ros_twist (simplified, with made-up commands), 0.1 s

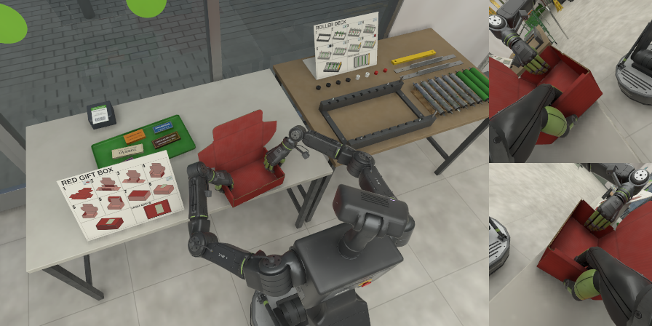R 553 -35 35, 0 -1 -100, -13 99 -1, 4, tips 16 39 122, 21 57 124, 4 59 124, -13 59 121, -27 60 109. L 525 228 35, 0 0 -100, 6 100 0, 3, tips 17 -41 121, 21 -60 125, 3 -57 125, -13 -55 123, -27 -54 108. Base. Camera -155 415 1319, 51 -21 -83, -35 -94 2

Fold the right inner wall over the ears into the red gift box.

right_twist: {linear: {x: -0.001, y: 0.001, z: 0.074}, angular: {x: 0.00, y: 0.00, z: 0.00}}
right_gripper: {position: 0.000}
right_thumb: {thumb_x: 0.000, thumb_y: 0.000, thumb_z: 0.000}
right_index: {index_x: 0.000, index_y: 0.000, index_z: 0.000}
right_middle: {middle_x: 0.000, middle_y: 0.000, middle_z: 0.000}
right_ring: {ring_x: 0.000, ring_y: 0.000, ring_z: 0.000}
right_little: {little_x: 0.000, little_y: 0.000, little_z: 0.000}
left_twist: {linear: {x: -0.002, y: 0.001, z: 0.078}, angular: {x: 0.00, y: 0.00, z: 0.00}}
left_gripper: {position: 0.000}
left_thumb: {thumb_x: 0.000, thumb_y: 0.000, thumb_z: 0.000}
left_index: {index_x: 0.000, index_y: 0.000, index_z: 0.000}
left_middle: {middle_x: 0.000, middle_y: 0.000, middle_z: 0.000}
left_ring: {ring_x: 0.000, ring_y: 0.000, ring_z: 0.000}
left_little: {little_x: 0.000, little_y: 0.000, little_z: 0.000}
cmd_vel: {linear: {x: 0.000, y: 0.000}, angular: {z: 0.00}}
